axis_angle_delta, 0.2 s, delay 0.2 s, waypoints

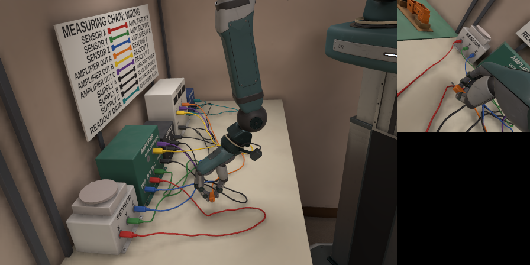R 483 -105 50, 4 6 -100, 93 -37 1, 5, tips 16 40 122, 24 61 125, 5 60 124. Base. Camera 751 502 567, -34 -83 -44, -91 41 -9

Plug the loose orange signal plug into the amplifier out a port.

position: -0.4 0.6 0.3; rotation: -0.44 0.26 0.86 1.5; gripper: 0.0; thumb: 0.3 2.8 -1.5; index: -0.3 -1.7 -0.7; middle: 0.0 -1.5 -0.8
base: 0.0 0.0 0.0
